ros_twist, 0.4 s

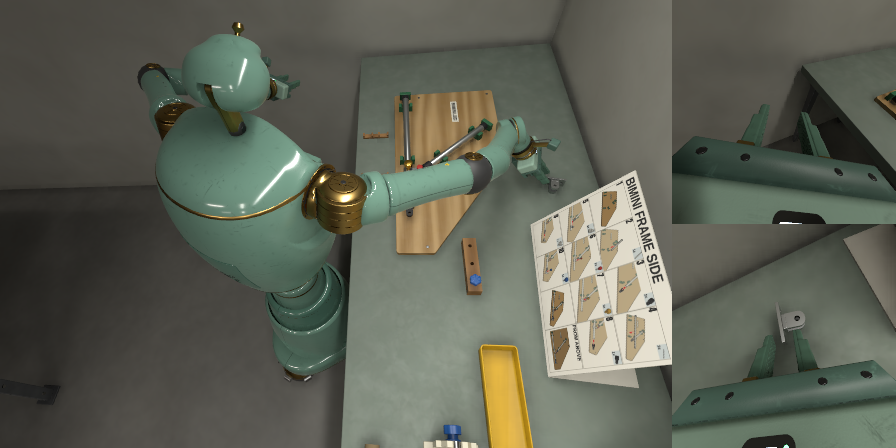R 604 -566 24, 18 -61 -77, -96 -29 0, 26. L 536 321 131, 89 5 -45, -1 -99 -13, 41. Base. Camera -273 -547 1026, 37 38 -85, 54 -83 -14

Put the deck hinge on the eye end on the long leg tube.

right_twist: {linear: {x: 0.002, y: -0.010, z: -0.035}, angular: {x: -0.01, y: 0.00, z: -0.01}}
right_gripper: {position: 0.026}
left_twist: {linear: {x: 0.000, y: 0.000, z: 0.000}, angular: {x: 0.00, y: 0.00, z: 0.00}}
left_gripper: {position: 0.041}
cmd_vel: {linear: {x: 0.000, y: 0.000}, angular: {z: 0.000}}
